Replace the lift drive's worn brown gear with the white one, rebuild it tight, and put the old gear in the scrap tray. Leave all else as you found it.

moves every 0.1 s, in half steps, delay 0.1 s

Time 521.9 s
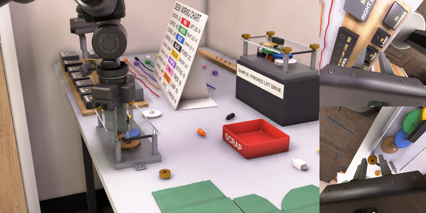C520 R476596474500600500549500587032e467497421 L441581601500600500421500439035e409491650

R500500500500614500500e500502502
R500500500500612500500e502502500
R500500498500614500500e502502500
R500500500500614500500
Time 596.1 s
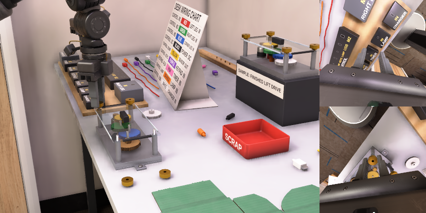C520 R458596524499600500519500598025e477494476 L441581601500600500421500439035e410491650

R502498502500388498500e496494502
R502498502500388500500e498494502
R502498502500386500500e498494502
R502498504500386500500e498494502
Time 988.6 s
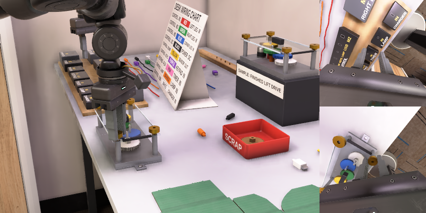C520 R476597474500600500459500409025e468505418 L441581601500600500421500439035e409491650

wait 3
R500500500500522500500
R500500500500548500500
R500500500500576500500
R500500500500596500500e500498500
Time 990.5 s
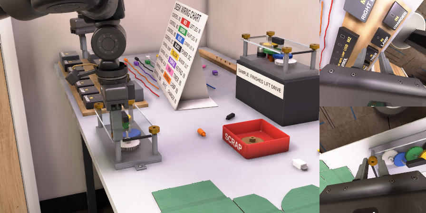C520 R476597474500600500493500600025e468506418 L441581601500600500421500439035e410491650

R498500502500610500500
R498500502500610500500
R500500502500610500500e500498502
R500500502500612502500e500498502
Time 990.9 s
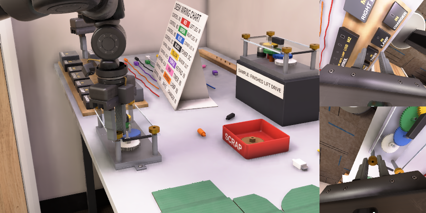C520 R476597474500600500566500575025e469506418 L441581601500600500421500439035e409491650

R500500502500610500500
R500500502500610500500
R500500502502610500500e500500500
R500500502502610500500e500498498
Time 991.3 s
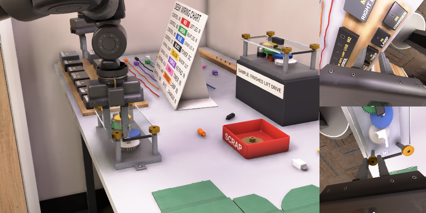C520 R476597474500600499599500517025e469506418 L441581601500600500421500439035e409491650

R500500502500610500500
R500500502500610500500
R500500502500608500500e498500498
R500500502502606500500e498498498
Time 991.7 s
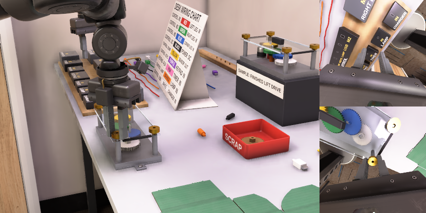C520 R476597474500600500582500442025e469506418 L441581601500600500421500439035e410491650

R500500502500588500500e498500498
R500500500500566500500e500502498
R500500500500536500500e500502498
hold
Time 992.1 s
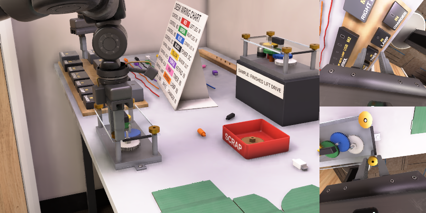C520 R476597474500600500538500407025e469506418 L441581601500600500421500439035e409491650

R500500502500502500500
hold
hold
R500500502500500500515
R500500502500500500507
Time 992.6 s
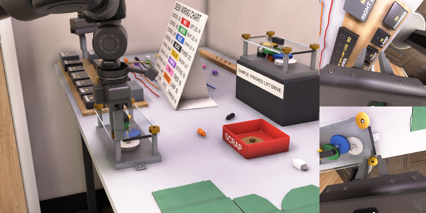C520 R476597474500600500535500406025e469506418 L441581601500600500421500439035e410491650

hold
hold
hold
R498500498
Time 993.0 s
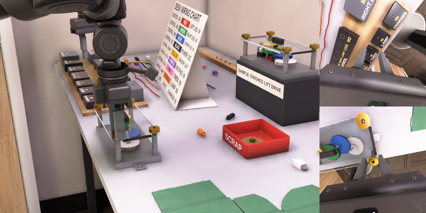C520 R476597474500600500535500406032e469506418 L441581601500600500421500439035e410491650

R498500498500496500500
R500500500500478500500
R500500500500454500500
R500498500500426500500
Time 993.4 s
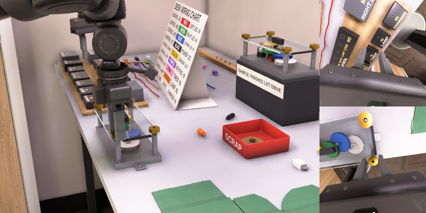C520 R476597474500600500550500413032e469507418 L441581601500600500421500439035e410491650

R498498500502404500500e498496498
R498500500502394500500e498494500
R500500500500390500500e498498500
R500500500500388500500e498500502
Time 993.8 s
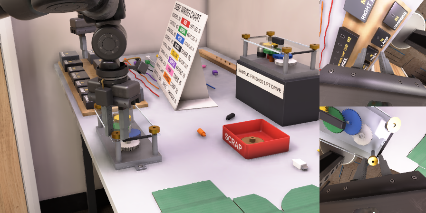C520 R476597474500600500591500459032e469506418 L441581601500600500421500439035e410491650

R500498500500390500500
R500498500500392500500
R500500498500390500500
R500500498500390500500e500496500
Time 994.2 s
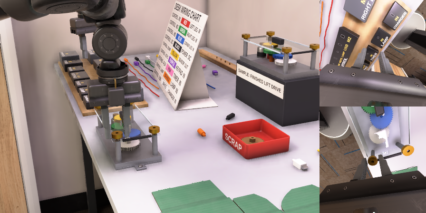C520 R476597474499600500590500544032e468506417 L441581601500600500421500439035e409491650

R498500500500388498500e500494502
R498498502500390498500e500496502
R498500500500390500500
R500498500500390500500
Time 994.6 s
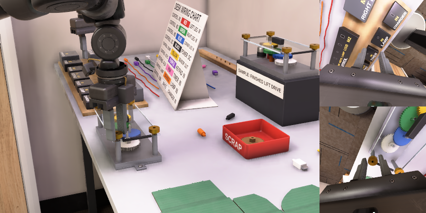C520 R476597474500600500542500591032e468506418 L441581601500600500421500439035e409491650

R500500500500388500500e500496500
R500500500500390500500e500494502
R500500500500390500500e500496502
R500500500500392500500
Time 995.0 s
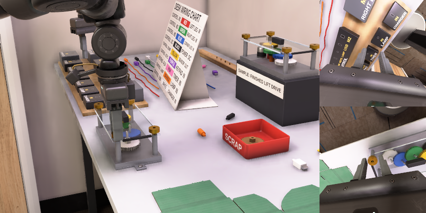C520 R476597474500600500465500594032e468505418 L441581601500600500421500439035e409491650

R500500500500390500500
R500500500500390500500e498500500
R500500500500390500500e498496500
R500500500500390500500e498496500
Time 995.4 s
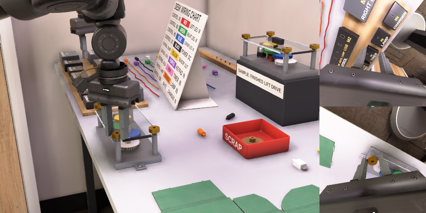C520 R476597474500600500409500541032e468506418 L441581601500600500421500439035e409491650

R498498500500390500500e500498498
R498498500500390500500e500500498
R500498500500390500500e500500498
R500500500500390500500
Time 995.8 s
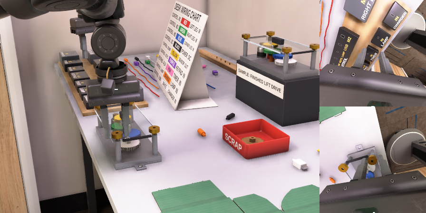C520 R476596474500600500406500465032e468505418 L441581601500600500421500439035e409491650

R500500500500394500500
R500500500500410500500e500498500
R500502500500434500500e500494502
R500500500500464500500
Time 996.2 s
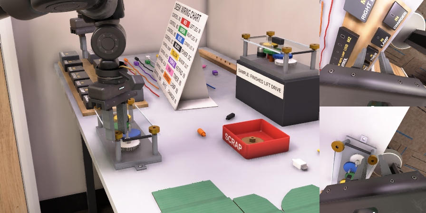C520 R476597474500600500450500413032e468506418 L441581601500600500421500439035e409491650

hold
hold
R500500500500500500496
hold
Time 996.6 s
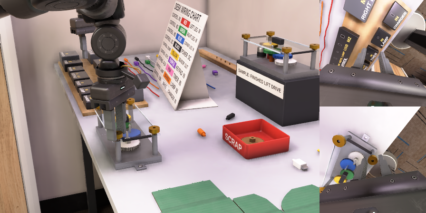C520 R476597474500600500459500409032e468505418 L441581601500600500421500439035e409491650

R500500500500500500496
R500500500500500500496
hold
R500500500500500500496
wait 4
R500500502500522500500
